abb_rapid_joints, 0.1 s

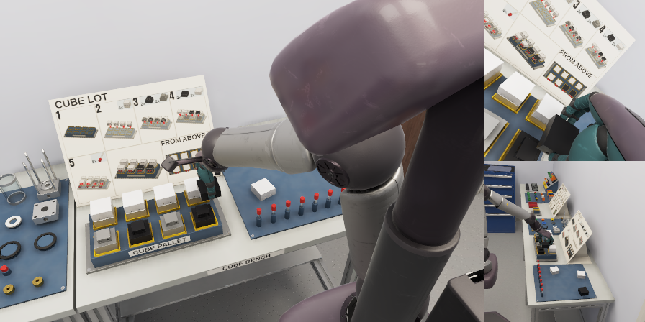R joints -78 20 -52 112 -11 23 42, 480 220 934, 1 0 -100, 100 -1 1, 44, tips 15 17 124, 23 75 125, 6 76 125, -10 43 56, -22 42 51. Torso joints 586. Base. Camera -199 336 1602, 72 -22 -65, -31 -95 -2
MoveAbsJ [-78.0,19.6,-51.6,112.0,-10.9,23.4,42.1], vmax, fine, tool0;
g_MoveTo 44.0;
Set_thumb [14.9,16.6,124.2];
Set_index [23.5,75.5,125.5];
Set_middle [6.3,75.6,125.1];
Set_ring [-9.9,43.3,55.8];
Set_little [-21.9,42.0,51.2];
Set_torso [586.3];
Set_base [0.0,0.0,0.0];

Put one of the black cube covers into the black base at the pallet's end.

MoveAbsJ [-84.0,20.6,-53.2,113.2,-12.4,24.2,47.0], vmax, fine, tool0;
g_MoveTo 29.4;
Set_thumb [17.1,47.6,115.6];
Set_index [22.6,58.7,122.1];
Set_middle [5.3,58.9,120.1];
Set_ring [-10.0,43.6,55.6];
Set_little [-21.5,42.0,51.3];
Set_base [-0.1,-0.2,0.0];
